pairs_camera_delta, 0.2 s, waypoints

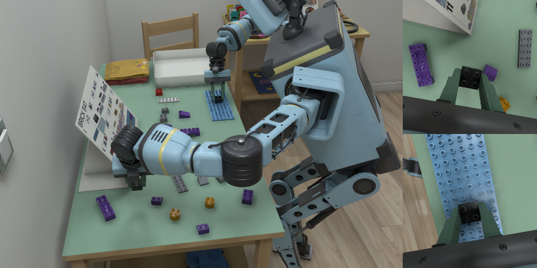R 75 -164 1738, 5 96 29, -99 8 -10, 30. L -196 148 1183, -2 61 79, 99 -8 9, 30. Base. Camera 893, -1 -82 -57

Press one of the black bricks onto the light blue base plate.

R: position x=+1 y=+10 z=+8 rotation rx=+0.0 ry=+0.1 rz=+0.0 grip=-30 | L: position x=+0 y=+0 z=+0 rotation rx=+0.0 ry=-0.1 rz=-0.1 grip=-30 | base forward=+0 left=+0 turn_left=+0.0
